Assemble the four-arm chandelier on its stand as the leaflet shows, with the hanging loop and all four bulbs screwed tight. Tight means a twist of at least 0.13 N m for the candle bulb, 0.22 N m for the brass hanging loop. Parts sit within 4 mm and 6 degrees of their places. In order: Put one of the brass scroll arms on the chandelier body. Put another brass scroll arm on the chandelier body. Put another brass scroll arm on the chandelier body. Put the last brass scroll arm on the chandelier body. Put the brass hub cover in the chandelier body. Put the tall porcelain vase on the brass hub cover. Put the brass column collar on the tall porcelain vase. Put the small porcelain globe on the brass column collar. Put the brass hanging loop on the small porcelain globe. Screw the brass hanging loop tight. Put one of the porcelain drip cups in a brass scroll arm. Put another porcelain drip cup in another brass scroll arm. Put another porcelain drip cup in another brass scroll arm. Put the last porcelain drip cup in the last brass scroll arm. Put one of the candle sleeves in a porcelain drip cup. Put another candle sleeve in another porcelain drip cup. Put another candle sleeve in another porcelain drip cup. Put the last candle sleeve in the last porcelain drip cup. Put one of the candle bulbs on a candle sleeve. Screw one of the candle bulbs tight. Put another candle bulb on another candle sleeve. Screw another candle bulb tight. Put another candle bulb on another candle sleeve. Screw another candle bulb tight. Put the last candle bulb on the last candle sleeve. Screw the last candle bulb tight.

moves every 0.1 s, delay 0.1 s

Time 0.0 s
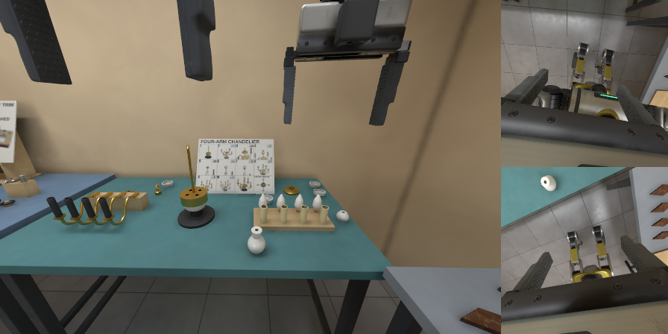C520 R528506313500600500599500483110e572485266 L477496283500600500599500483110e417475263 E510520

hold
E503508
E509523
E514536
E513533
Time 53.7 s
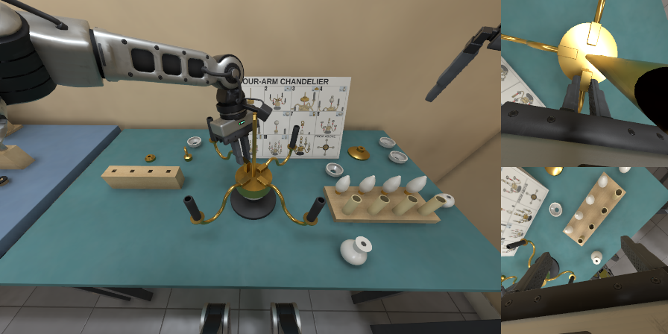C546 R587532312508598520577507437110e624506248 L495581335515598485428500430015e430510303 E500546

L500505500
L500505500
L499505500
L499505500
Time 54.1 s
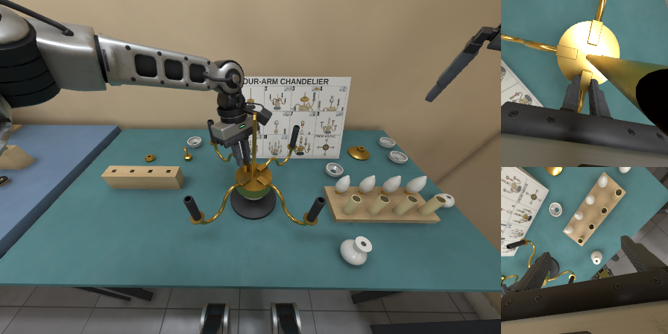C546 R587532312508598520577507437110e624506248 L495584335515598485428500430015e430511303 E500546

L499505500
L500505500
L500505500
L499505500
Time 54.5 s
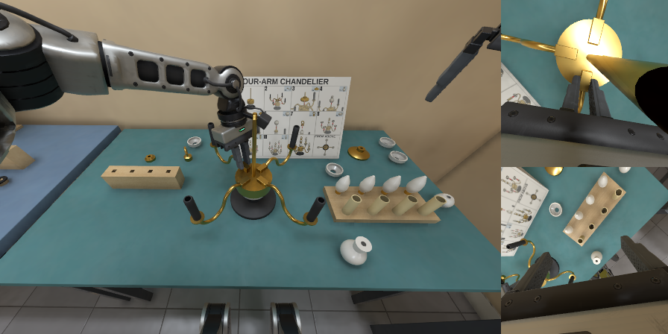C546 R587532312508598520577507437110e624506248 L495586335515598485428500430015e430512303 E500546

L499505500
L499505500
L499504500
L499504500500500501500
hold
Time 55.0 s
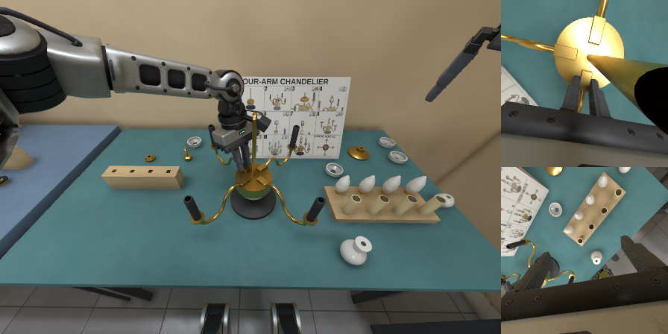C546 R587532312508598520577507437110e624506248 L495588335515598485428501430015e430513304 E500546

hold
L499502500500500500515
L499500500
hold
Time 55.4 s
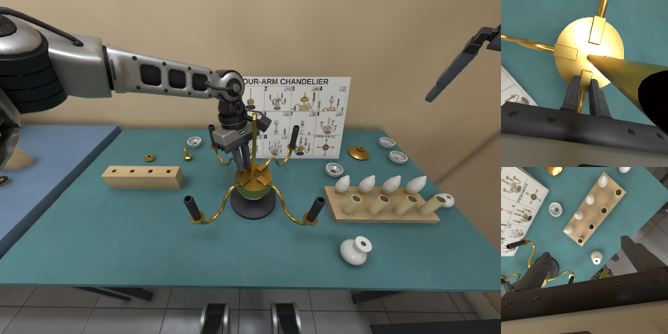C546 R587532312508598520577507437110e624506248 L495588335515598485428500430017e430513304 E500546

hold
L501499500
hold
hold
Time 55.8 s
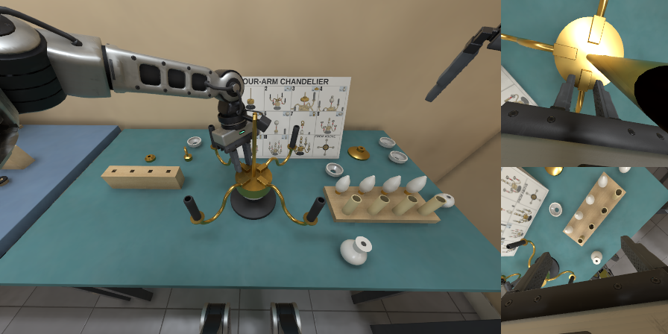C546 R587532312508598520577507437110e624506248 L495587335515598485428500430030e430513304 E500546

hold
R503508508502499499460 L498490501
R506517517504498498460 L496479504
R510527527505497496469 L493471508
R512534535507496495500 L489468511
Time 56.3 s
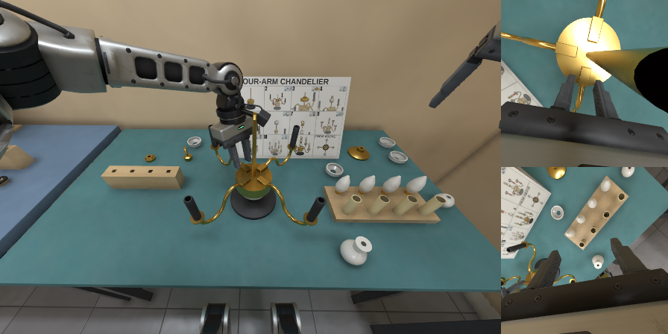C546 R589536315509597523578507438070e624507249 L494583336515598485428500430030e429511303 E500546

R514537539509496495500 L484468511501502500500
R515538540509496494500 L478470508502504500500
R514539541509496494500e499513515 L469472499504509501500
R514539541509496494500 L459475490506514502500
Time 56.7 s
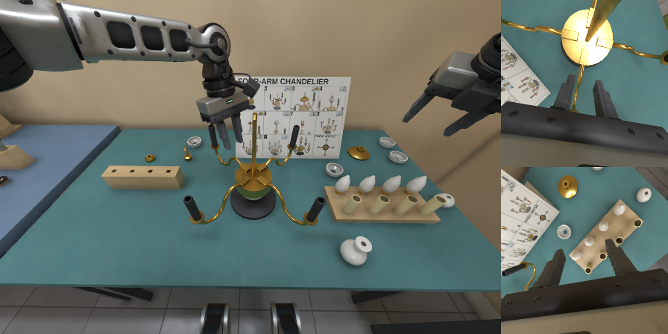C546 R595551332515593534582508443064e624511253 L487569340515598486426502432030e425506300 E500546

R515539540509496494500 L455477484508518502500
R514538541509496493500 L453478481508519503500
R514538541509496493500e494513521 L452478481508520504500
R514538541509496493500e492514523 L452478481507520504500
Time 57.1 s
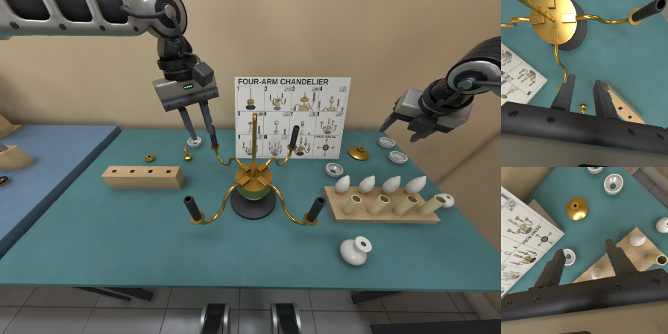C546 R601569350521586546586506449064e623515261 L468558334509599495412506453030e408500290 E500546

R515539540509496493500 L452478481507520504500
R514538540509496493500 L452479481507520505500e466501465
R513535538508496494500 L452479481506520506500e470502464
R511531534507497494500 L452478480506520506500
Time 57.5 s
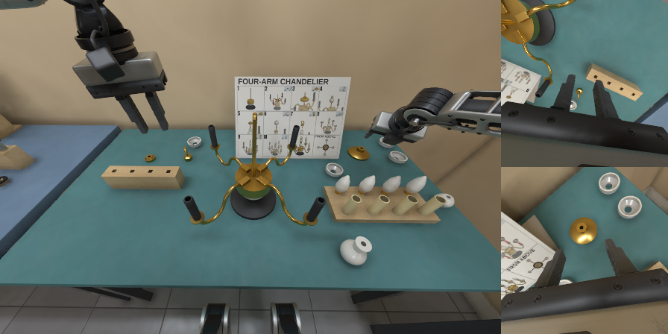C546 R607586367527577558589503455064e618521272 L447549325503600505402504483030e391499275 E500546

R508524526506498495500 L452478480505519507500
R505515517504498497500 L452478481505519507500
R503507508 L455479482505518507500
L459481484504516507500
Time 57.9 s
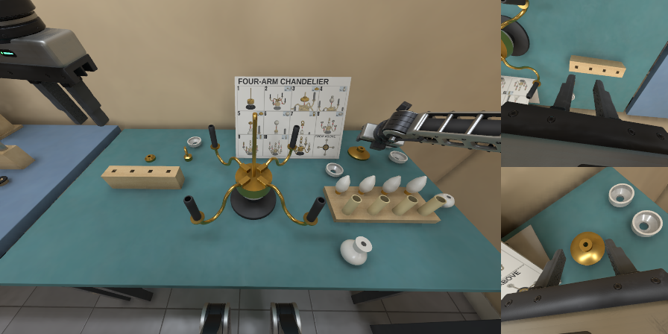C546 R611597379530570565591500459064e612527281 L425539317496599514401494513030e379504259 E500546

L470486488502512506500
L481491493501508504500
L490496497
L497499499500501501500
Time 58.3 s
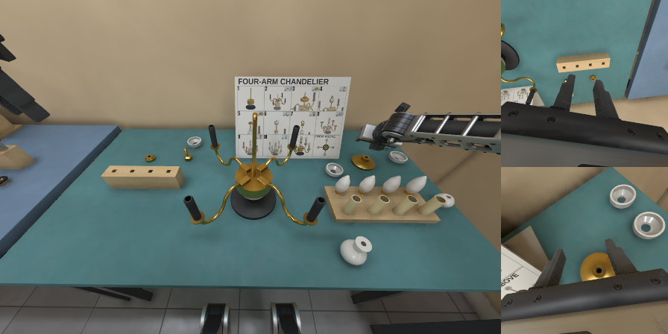C546 R611598380529570565591500459064e612527281 L412533311492598520406486531030e374510250 E500546

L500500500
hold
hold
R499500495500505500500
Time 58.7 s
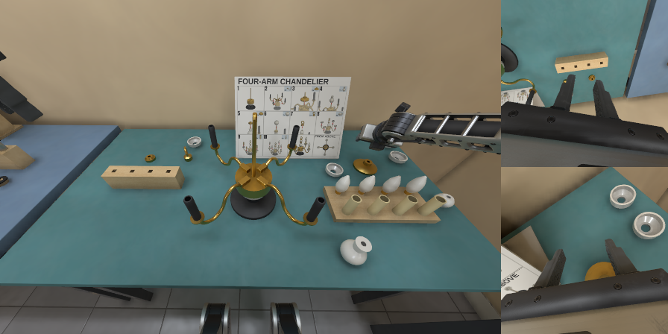C546 R611598380530570565591500459064e612527281 L411532311491597520406485532030e374510250 E500546

R497500488499511501500
R495500480498518501500
R493500473499523501500
R492500472500524500500
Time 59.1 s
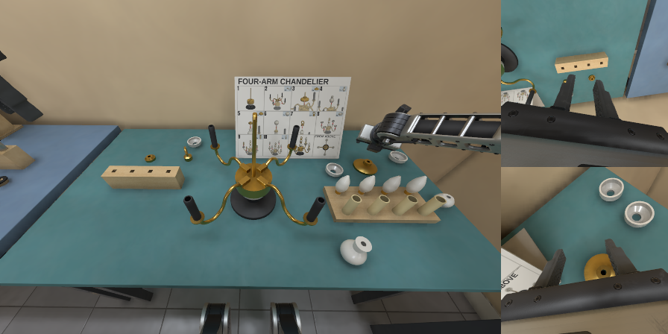C546 R610598374539571559583500445064e612527281 L411532311491598520406485532030e374510250 E500546

R493500475501522499500
R495500481501517498500
R497500488501511499500
R498500494
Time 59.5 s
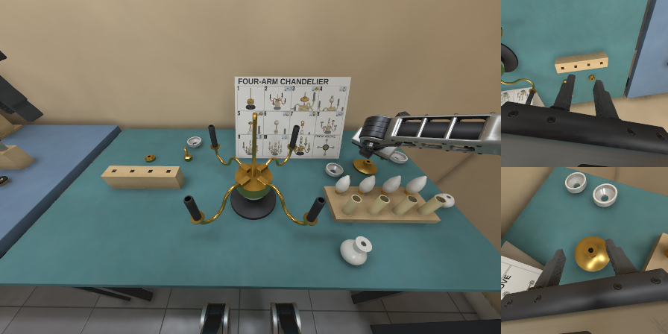C546 R607597363556570544562500421064e610527283 L411532311491598520406485532030e374510250 E500546

R499500498500501500500
hold
hold
R503509503499500500479
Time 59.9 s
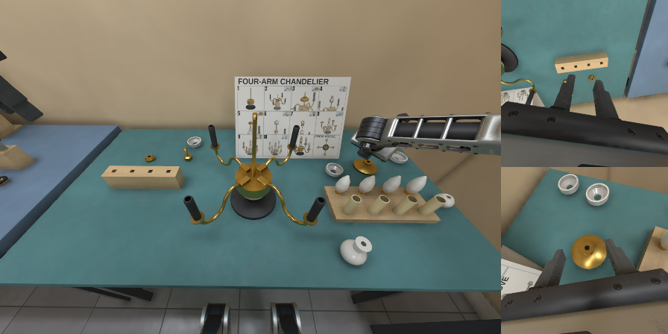C546 R607597362558570542558501419064e609527284 L411532311491598520406485532030e374510250 E500546

R507518505
R509524506e493508507
R510524507
R508521506
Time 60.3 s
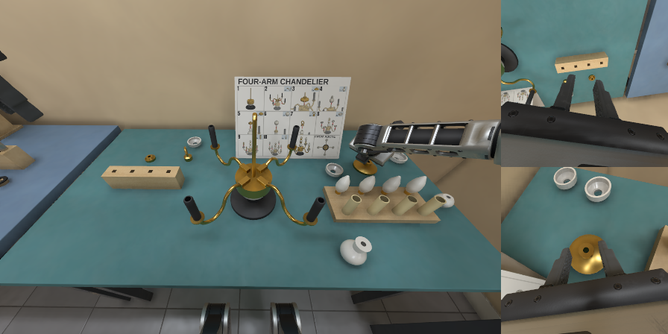C546 R610606364558570542558500419043e607530286 L411532311491597520406485532030e374511250 E500546

R506516504
R503508502
R501502501
hold
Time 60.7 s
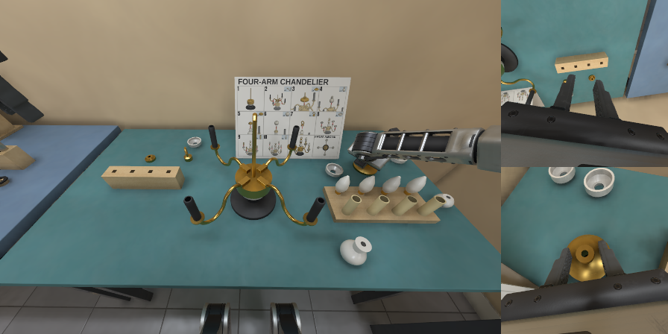C546 R612611366558570542558500419043e605534288 L411533311491598520406485532030e374511250 E500546

R500500500500500500460
R500500500500500499460
R500500500500500500473
hold
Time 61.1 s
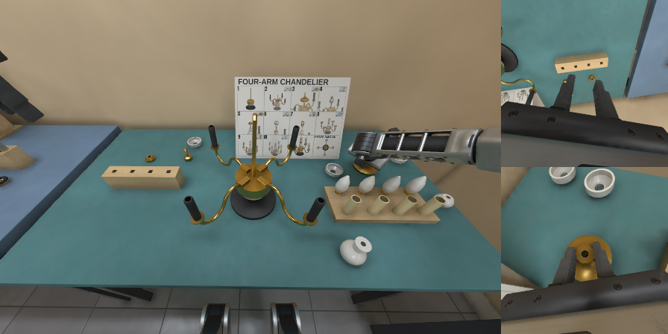C546 R612611366559569542558500419027e605534288 L411533311491598520406485532030e374511250 E500546

hold
hold
R500489500
R498475499
R492459498500498500500
